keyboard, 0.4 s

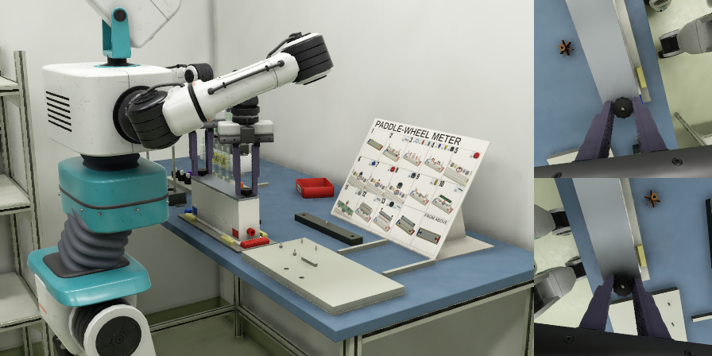R -53 410 1534, 0 100 0, 99 0 16, 29. L -182 410 1743, 0 100 0, -92 0 -39, 29. Base. Camera 550, 0 24 97, 100 1 0

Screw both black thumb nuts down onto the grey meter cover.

R> e48 x6 L> e48 x6
